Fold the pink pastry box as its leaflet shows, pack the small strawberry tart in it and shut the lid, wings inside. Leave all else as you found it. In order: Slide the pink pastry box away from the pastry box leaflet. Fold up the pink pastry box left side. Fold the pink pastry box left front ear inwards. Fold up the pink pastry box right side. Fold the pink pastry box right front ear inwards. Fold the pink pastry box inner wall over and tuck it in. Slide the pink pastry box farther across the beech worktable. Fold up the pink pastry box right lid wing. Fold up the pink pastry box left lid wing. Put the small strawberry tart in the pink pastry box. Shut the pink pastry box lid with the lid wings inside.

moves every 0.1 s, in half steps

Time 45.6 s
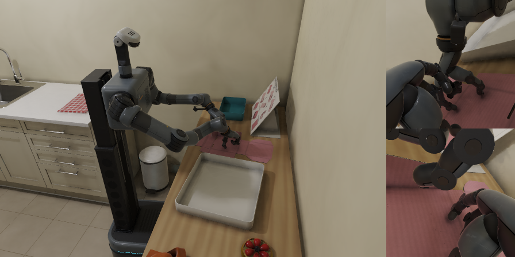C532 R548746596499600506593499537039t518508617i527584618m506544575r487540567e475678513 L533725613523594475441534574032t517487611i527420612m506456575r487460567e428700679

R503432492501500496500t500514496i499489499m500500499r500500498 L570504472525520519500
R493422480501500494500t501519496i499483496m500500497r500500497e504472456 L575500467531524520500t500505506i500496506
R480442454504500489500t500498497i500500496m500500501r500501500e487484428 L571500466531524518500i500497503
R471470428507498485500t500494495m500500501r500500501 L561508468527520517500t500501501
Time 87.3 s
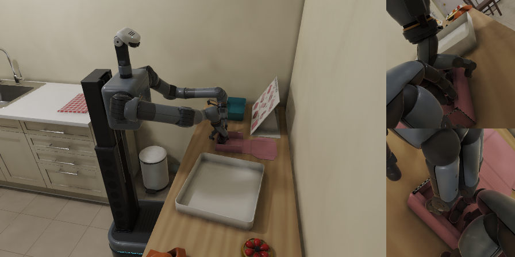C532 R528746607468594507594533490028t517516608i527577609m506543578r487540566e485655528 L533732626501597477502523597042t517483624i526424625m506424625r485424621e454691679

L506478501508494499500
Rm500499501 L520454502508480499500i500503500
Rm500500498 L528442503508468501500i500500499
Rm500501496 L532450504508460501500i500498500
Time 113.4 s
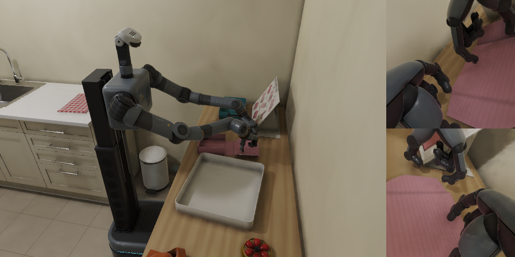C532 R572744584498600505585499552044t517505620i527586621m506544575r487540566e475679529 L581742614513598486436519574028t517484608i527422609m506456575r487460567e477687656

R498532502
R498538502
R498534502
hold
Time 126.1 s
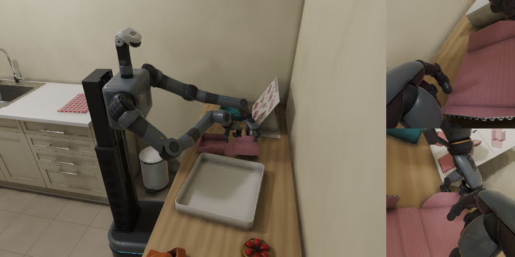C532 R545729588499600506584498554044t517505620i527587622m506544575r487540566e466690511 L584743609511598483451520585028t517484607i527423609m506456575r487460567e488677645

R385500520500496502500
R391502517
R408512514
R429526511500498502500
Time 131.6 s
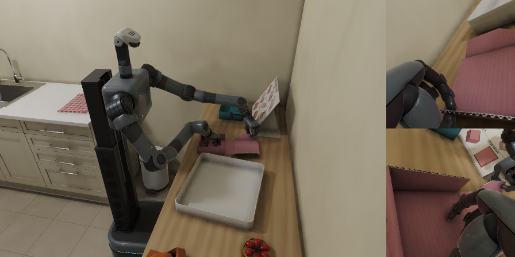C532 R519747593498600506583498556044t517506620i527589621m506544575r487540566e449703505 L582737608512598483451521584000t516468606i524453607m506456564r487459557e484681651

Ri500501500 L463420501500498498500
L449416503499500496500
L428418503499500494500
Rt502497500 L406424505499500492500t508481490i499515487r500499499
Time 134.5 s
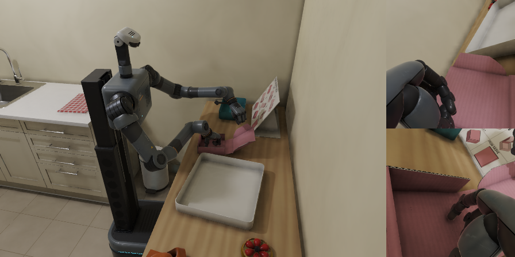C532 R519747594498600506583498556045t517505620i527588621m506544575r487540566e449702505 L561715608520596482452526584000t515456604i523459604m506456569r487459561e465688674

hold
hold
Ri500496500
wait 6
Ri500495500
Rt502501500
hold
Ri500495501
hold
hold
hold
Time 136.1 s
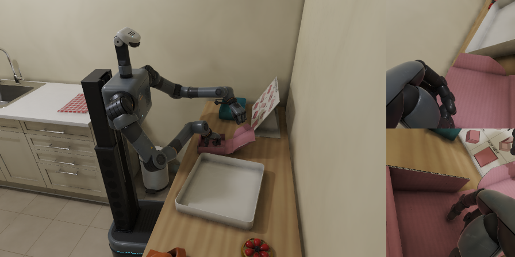C532 R519747593499600506583498556045t517505620i527587622m506544575r487540566e448703505 L561715608520596482452526584000t515456604i523459604m506456569r487459561e465688674

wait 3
Ri499494501
hold
Ri499494500
Rt501501501
hold
Rt501501501
hold
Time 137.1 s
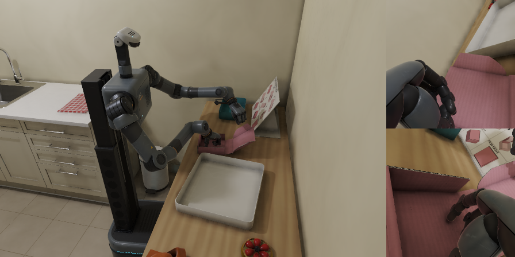C532 R519747593498600506583499556043t517505621i527586622m506544575r487540566e449703505 L561715608520596482452526584000t515456604i523459604m506456569r487459561e465688674

hold
Rt501501500i499496500
hold
Ri500497500
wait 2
Rt501501499
hold
Ri500497500
Rt501501500
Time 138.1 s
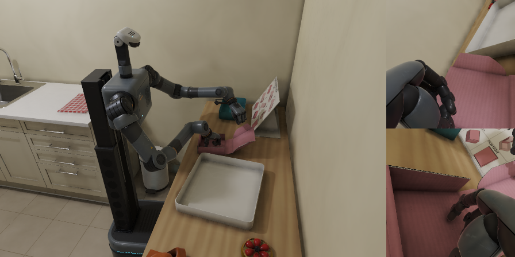C532 R519747593498600506583498556044t517505619i527587621m506544575r487540566e448703505 L561715608520596482452526584000t515456604i523459604m506456569r487459561e465688674

hold
Rt501501501i500497501
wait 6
Ri500498500
Rt501500500
hold
Ri500498501
hold
Rt501500501
Ri500499501
hold
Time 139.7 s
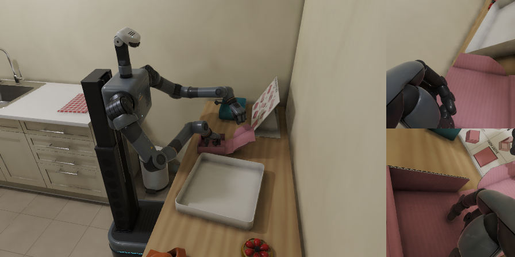C532 R519747593498600506583498556043t517505620i527586622m506544575r487540566e448703505 L561715608520596482452526584000t515456604i523459604m506456569r487459561e465688674

Ri500499500
hold
hold
Ri500499500
Ri500500501
Ri500500501
hold
Ri500501500
Rt500499500
hold
hold
Ri500501500
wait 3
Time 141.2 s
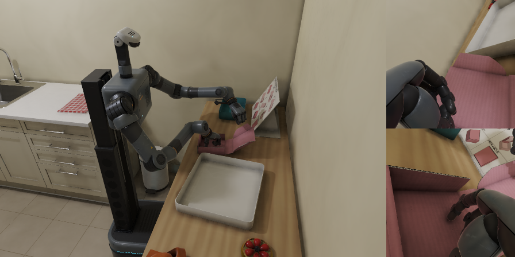C532 R519747593498600506583498556044t517505620i527587621m506544575r487540566e448703505 L561715608520596482452526584000t515456604i523459604m506456569r487459561e465688674

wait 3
Ri500501501
hold
hold
Ri500502501
hold
hold
Ri500502500
hold
hold
Ri500502500
hold
hold
Ri500502501
hold
Rt500498501
hold
Ri500503500
hold
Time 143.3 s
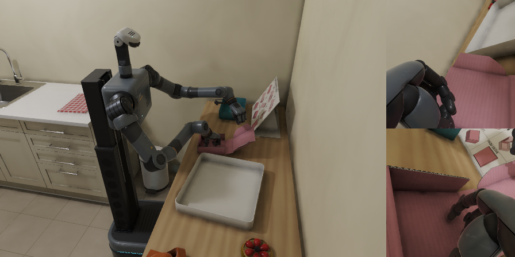C532 R519747593498600506583498556044t517505620i527587621m506544575r487540566e448703505 L561715608520596482452526584000t515456604i523459604m506456569r487459561e465688674

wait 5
Ri500504501
R499522496i500504500 Lt503502501i500496502
R498490498 Lt502509504i501487505m500500502r500501502
R498450500 L504494503502498502500t501519504i502475506m500500504r500501504
R500408500t500499500i500501500 L501462504502496502500t500526505i503467506m500500505r500501505
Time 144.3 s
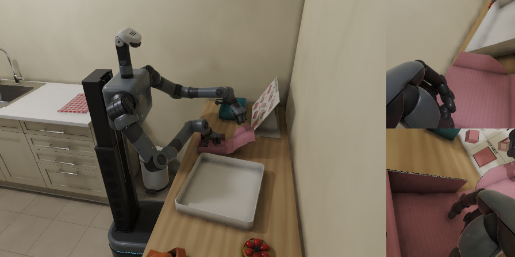C532 R519743593498600505583499555047t517504621i528590621m506544575r487540566e449702505 L562715609519597482452525584000t514461605i524449607m506456571r487460563e465688674

R501396496t500501499i500498500 L506436509500490502500t502522503i502475502m500500504
R507404485500502500500i500497500 L531434520501478506500t502513502i501487500
R517420473500506500500 L559446531502466511500t502506500
R530436461500508500500 L577458536504460511500i500498500
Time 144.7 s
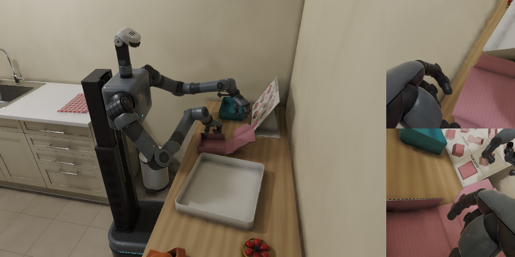C532 R520724591498600506584498554045t517505620i527588621m506544575r487540566e454698503 L566703612518597485441523578026t517483609i527424609m506456575r487460567e470682674

R538450448498510500500 L577468536504460511500
R546464435498514500500 L564472530502466509500
R554474425500516500500 L545476520503474505500
R563480410500520498500 L523488510
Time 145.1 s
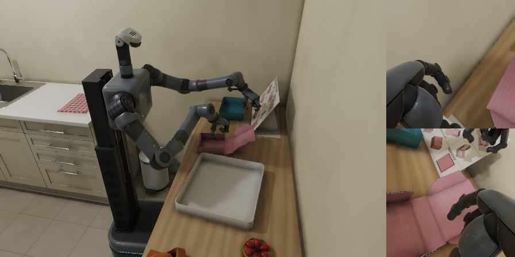C532 R531714577499600505589498545044t517505620i527588621m506544575r487540566e456695499 L582695619513599492420515558028t517485608i527423609m506456575r487460567e479676669

R569484401500522498500 L506496501502496500500
R570488397500522498500 L500502500
R568488394498522498500
R560488393498522498500
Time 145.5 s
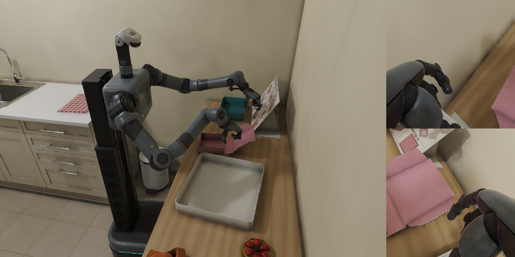C532 R544711558501600506595497532044t517505620i527588621m506544575r487540566e457691493 L583695619513599493419515557028t517485608i527423609m506456575r487460567e479676668

R550490391500522498500e498478465
R539494387500520498500e490482464
R529496383498520498500e484486465
R522500380498520498500
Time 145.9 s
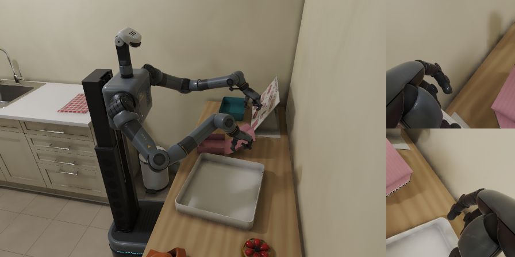C532 R555709531503600505599496515044t517505620i527588621m506544575r487540566e455687485 L583695619513599493419515557028t517485608i527423609m506456575r487460567e479676668

R518502377500520498500
R519502375500520498500
R521502376498522500500
R519500375498520500500
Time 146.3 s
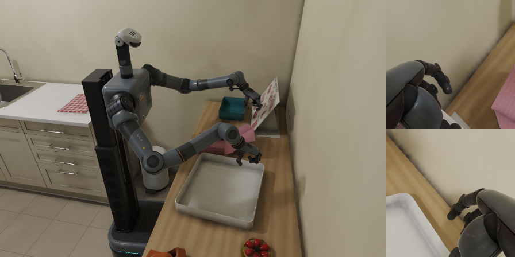C532 R560710505505600505600495500044t517505620i527588621m506544575r487540566e451684479 L583695619513599493419515557028t517485608i527423609m506456575r487460567e479676668

R512498376500520498500 L500500500
R500498378500520498500
R490498378498520498500
R479496378498518498500
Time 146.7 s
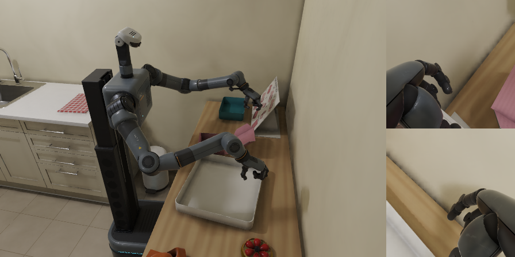C532 R561709478506600504599494485044t517505620i527588621m506544575r487540566e448681474 L583695619513599493419515557028t517485608i527423609m506456575r487460567e479676668

R471498379498518498500
R465500378500520498500
R465500382500520498500
R464500384498518500500
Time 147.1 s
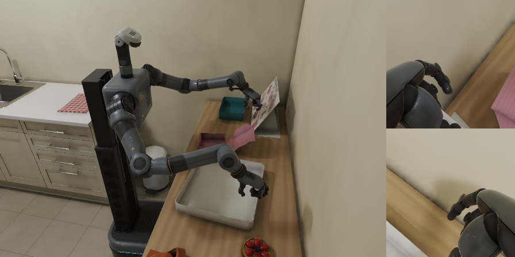C532 R554709452508600503596493471044t517505620i527588621m506544575r487540566e442679468 L583695619513599493419515557028t517485608i527423609m506456575r487460567e479676668

R464500386498518500500
R467498392500516498500
R471500401500516500500
R475502412498514500500
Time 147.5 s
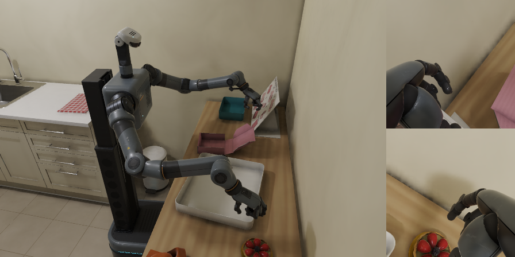C532 R548709429509600502591493460044t517505620i527588621m506544575r487540566e439675465 L583695619513599493419515557028t517485608i527423609m506456575r487460567e479676668

R479506427498512500500
R484512442498510500500
R488516457
R494512479500504500500
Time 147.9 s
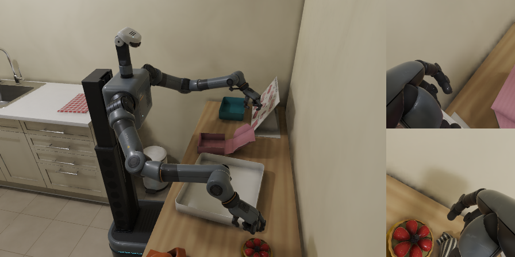C532 R544711415509600501588492454044t517505620i527588621m506544575r487540566e440673464 L583695619513599493419515557028t517485608i527423609m506456575r487460567e479676668

hold
R500500502
hold
hold
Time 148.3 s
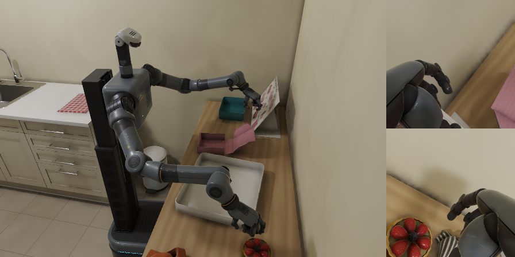C532 R544712415509600501588492453044t517505620i527588621m506544575r487540566e440673464 L583695619513599493419515557028t517485608i527423609m506456575r487460567e479676668

hold
R498500500 L498498500
R496498499 L496498497
R496496501
hold
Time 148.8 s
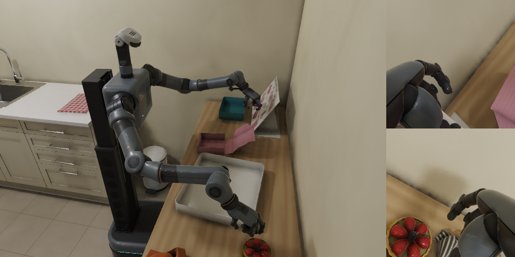C532 R543712415509600501588492453044t517505620i527588621m506544575r487540566e439673464 L583695619513599493419515557028t517485608i527423609m506456575r487460567e479676668

hold
hold
R500504500 L500504500
R500518500e495514495 L500518500e498518502
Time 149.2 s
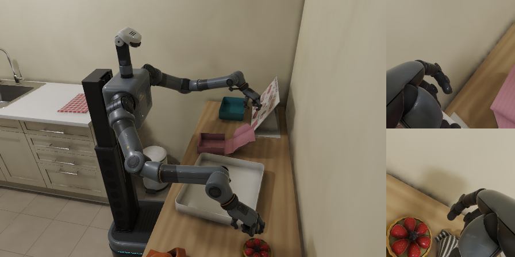C532 R543712415509600501588492453044t517505620i527588621m506544575r487540566e439673464 L583695619513599493419515557028t517485608i527423609m506456575r487460567e479676668

R498534500e495532495 L498534502e500538502
R500546500e496546497 L500544500e500548500
R502544498e498546500 L502544500e500546500
R500538500e500540500 L500538500e500540500
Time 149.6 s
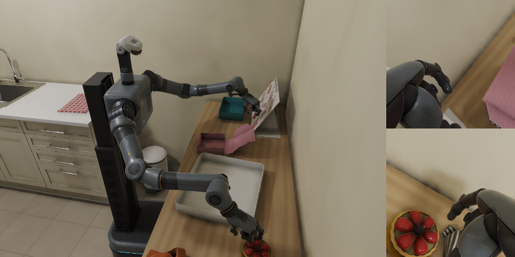C532 R543722415509600501588492453044t517505620i527588621m506544575r487540566e439682463 L583705619513599493419515557028t517485608i527423609m506456575r487460567e479685669

R498520500e498524500 L500522500e500524500
hold
hold
hold
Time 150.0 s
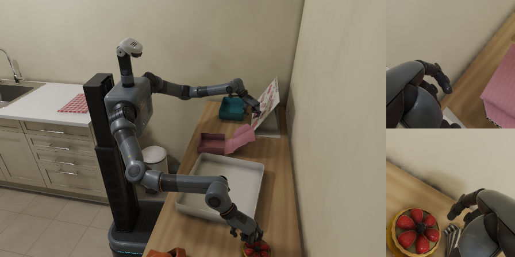C532 R543723414509600501588492453044t517505620i527588621m506544575r487540566e439685463 L583706619513599493419515557028t517485608i527423609m506456575r487460567e479688668

hold
hold
Rt500499501i500502500m500500501
R500500500t500489502i501513499m500504513r500500506
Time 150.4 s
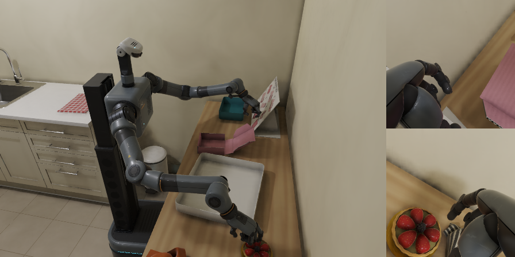C532 R543723414509600501588492453046t517504621i528589621m506544576r487540567e439685463 L583707619513599493419515557028t517485608i527423609m506456575r487460567e479688669

Rt499473498i503528493m500525533r500509528
Rt500466491i503533489m500565536r497548547
Rt500470484i503526488m500578517r494575534
Ri502516490m500556499r494573509
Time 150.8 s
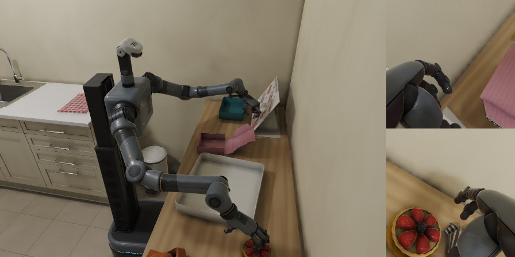C532 R543723414509600501588492453096t516466610i531625610m506614614r483598616e439685463 L583707619513599493419515557028t517485608i527423609m506456575r487460567e479688668

Ri501507495m500525493
Rm500510495
Rr499510494
R511506504t500506504i499495505m500496505r500498503
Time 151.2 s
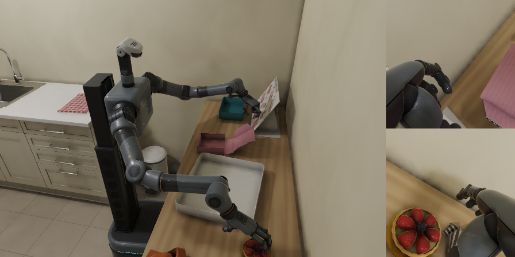C532 R543723414509600501588492453096t516464606i532630607m506630608r480627606e439685463 L583707619513599493419515557028t517485608i527423609m506456575r487460567e479688668

R532518514t500508508i499489509m500489509r501492508
R547528519500498500500t500512509i499488509m500488509
R553532520t500509507i500495503m500498501r500496504
R544536516500500502500t500499500i500498501m500500501r500498501
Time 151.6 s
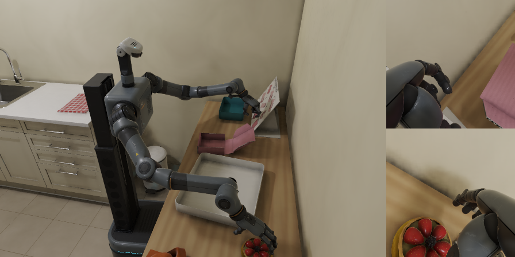C532 R553730418509600502588493453096t517476616i531619615m506620616r481618615e448684467 L583707619513599493419515557028t517485608i527423609m506456575r487460567e479688668

R530544512t501500500i500498502m500498502
R517554507500500500500
R508560503t500503501
R502556500t500502501
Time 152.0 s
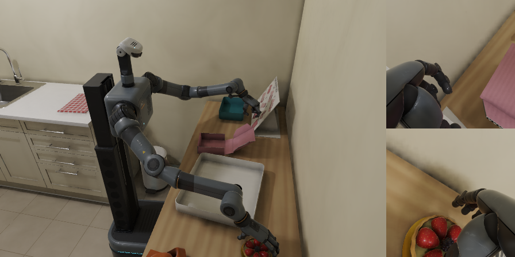C532 R556741420508600502588494453096t517475616i530617617m506618618r481617615e456684473 L583707619513599493419515557028t517485608i527423609m506456575r487460567e479688669

R500544498
R500526500
R500510500t499503502i500496502m500498501
Rt500501500i500499500m500501500
